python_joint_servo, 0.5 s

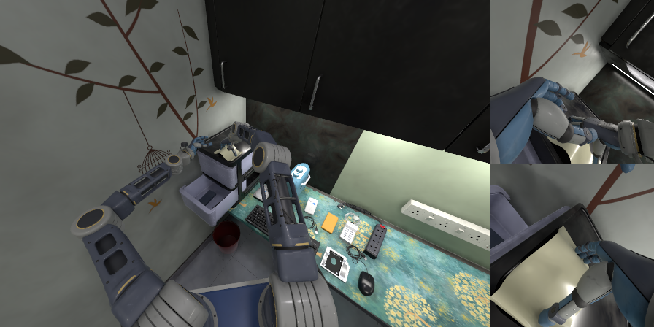R joints 5 64 26 46 -4 39 -44, 934 -13 418, 9 -9 -99, 71 70 0, 81, tips 12 -17 100, 17 97 100, 3 97 101, -10 96 99. L joints 52 92 89 89 -19 -3 17, 891 88 532, 32 -95 0, -95 -32 0, 39, tips 13 -4 104, 13 -75 105, 5 -36 63, -8 -34 56. Torso joints 759. Camera 147 -10 999, 75 -10 -65, -13 -99 0
right.servo_j([0.079, 1.119, 0.450, 0.810, -0.070, 0.684, -0.770])
right.gripper.move(0.081)
right.move_thumb(0.012, -0.017, 0.100)
right.move_index(0.017, 0.097, 0.100)
right.move_middle(0.003, 0.097, 0.101)
right.move_ring(-0.010, 0.096, 0.099)
left.servo_j([0.905, 1.602, 1.556, 1.555, -0.326, -0.055, 0.294])
left.gripper.move(0.039)
left.move_thumb(0.013, -0.004, 0.104)
left.move_index(0.013, -0.075, 0.105)
left.move_middle(0.005, -0.036, 0.063)
left.move_ring(-0.008, -0.034, 0.056)
torso.move(0.759)

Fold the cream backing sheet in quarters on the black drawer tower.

right.servo_j([0.091, 1.144, 0.471, 0.753, -0.052, 0.748, -0.778])
right.gripper.move(0.055)
right.move_thumb(0.014, 0.016, 0.106)
right.move_index(0.017, 0.076, 0.106)
right.move_middle(0.003, 0.083, 0.105)
right.move_ring(-0.010, 0.086, 0.102)
left.servo_j([0.904, 1.602, 1.556, 1.554, -0.326, -0.054, 0.294])
left.move_thumb(0.012, -0.004, 0.104)
